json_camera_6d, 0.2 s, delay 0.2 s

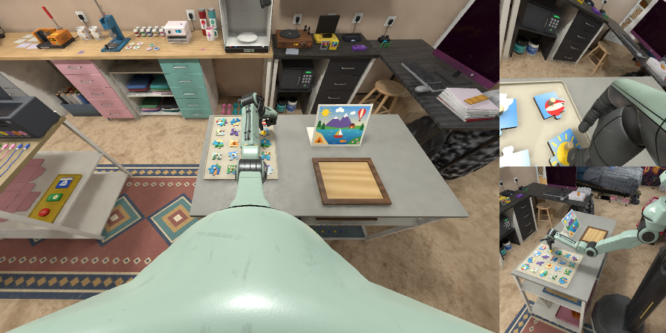R 91 -237 978, 1 54 84, 79 -52 33, 16, tips 20 32 149, 20 81 150, 8 53 90, -14 48 79. Base. Head 0 57. Camera 755, -1 -54 -84
{"arm": {"position": [0.091, -0.237, 0.978], "rotation": [-0.613, -0.663, 0.430, 0.790, -0.519, 0.326], "gripper": 0.016, "thumb": [0.020, 0.032, 0.149], "index": [0.020, 0.081, 0.150], "middle": [0.008, 0.053, 0.090], "ring": [-0.014, 0.048, 0.079]}, "base": [0.000, 0.000, 0.000], "head": [0.000, 1.000]}

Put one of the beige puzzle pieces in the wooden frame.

{"arm": {"position": [0.089, -0.233, 0.984], "rotation": [-0.613, -0.663, 0.430, 0.790, -0.519, 0.326], "gripper": 0.016, "thumb": [0.020, 0.032, 0.149], "index": [0.021, 0.080, 0.149], "middle": [0.008, 0.052, 0.090], "ring": [-0.013, 0.049, 0.079]}, "base": [0.000, 0.000, 0.000], "head": [-0.001, 1.000]}
